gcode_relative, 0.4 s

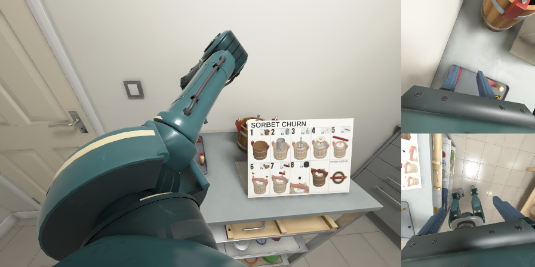R 337 -105 376, 0 0 -100, 0 -100 0, 110. L 384 630 168, 33 -8 -94, -23 -97 0, 41. Base. Head 62 35. Camera 71 78 511, 39 73 -57, 88 -47 0

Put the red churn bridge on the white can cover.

T2 G91 G1 X-69.4 Y45.2 Z-53.9 A-0.3 B-2.4 C-6.5 S40.8
